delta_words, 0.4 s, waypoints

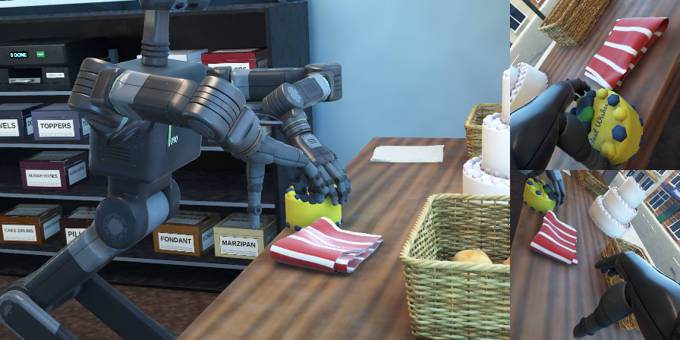R 21 348 1194, 10 99 9, 75 -14 64, 96, tips 15 -11 123, 21 104 125, 4 105 126, -13 105 122, -28 103 103. L 100 458 1637, 0 100 0, -62 0 78, 96, tips 15 25 117, 21 -119 115, 4 -120 116, -13 -117 115, -28 -113 96. Camera 1315, -1 23 97, 100 6 0

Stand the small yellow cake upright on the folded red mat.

Rt500501500i500500500m500500500r500500500l500500500 L down 9 tipaway 0t500496501i500505504m500505504r500504502l500503503
